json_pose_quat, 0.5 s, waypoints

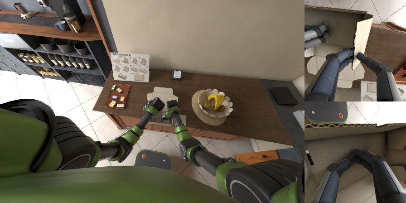R 465 -23 16, -18 48 -86, 0 87 49, 0, tips 0 6 139, 12 3 144, -12 5 144. L 484 99 116, 22 -4 -97, -4 100 -5, 0, tips 0 11 141, 12 -2 145, -12 -5 146. Base. Camera 98 13 939, 50 9 -86, 18 -98 0
{"right": {"position": [0.465, -0.023, 0.016], "rotation": [0.087, 0.025, -0.963, -0.253], "gripper": 0.000, "thumb": [0.000, 0.006, 0.139], "index": [0.012, 0.003, 0.144], "middle": [-0.012, 0.005, 0.144]}, "left": {"position": [0.484, 0.099, 0.116], "rotation": [0.112, -0.022, 0.993, -0.023], "gripper": 0.000, "thumb": [0.000, 0.011, 0.141], "index": [0.012, -0.002, 0.145], "middle": [-0.012, -0.005, 0.146]}, "base": [0.000, 0.000, 0.000]}

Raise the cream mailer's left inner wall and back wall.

{"right": {"position": [0.461, -0.024, 0.009], "rotation": [0.095, 0.022, -0.964, -0.249], "thumb": [0.000, 0.023, 0.127], "index": [0.012, -0.017, 0.133], "middle": [-0.012, -0.017, 0.133]}, "left": {"position": [0.483, 0.127, 0.108], "rotation": [0.108, -0.024, 0.993, -0.032], "thumb": [0.000, -0.006, 0.134], "index": [0.012, 0.019, 0.131], "middle": [-0.012, 0.021, 0.129]}}
